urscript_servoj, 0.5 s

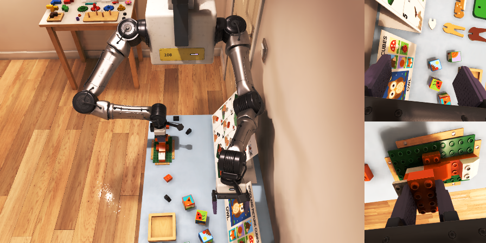R joints 55 37 -95 123 51 -84 -1, 325 -110 93, 0 0 -100, 100 1 0, 30. L joints 68 9 -40 50 28 -74 23, 794 162 307, 57 0 -82, 0 -100 0, 94. Torso joints 397. Base. Camera 1211 20 1285, -64 -2 -77, 0 100 -2
servoj([0.9555, 0.6403, -1.6662, 2.1482, 0.8974, -1.4679, -0.0157]) # right
rq_move(173) # right
servoj([1.1806, 0.1508, -0.6969, 0.8643, 0.4865, -1.2873, 0.4100]) # left
rq_move(0) # left
set_torso([0.397])
set_base([0.000, 0.000, 0.0000])

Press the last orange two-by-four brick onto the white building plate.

servoj([0.9412, 0.6357, -1.6763, 2.1324, 0.8812, -1.4585, -0.0183]) # right
rq_move(255) # right
servoj([1.1783, 0.1527, -0.6971, 0.8702, 0.4863, -1.2904, 0.4116]) # left
set_base([0.000, 0.000, -0.0001])
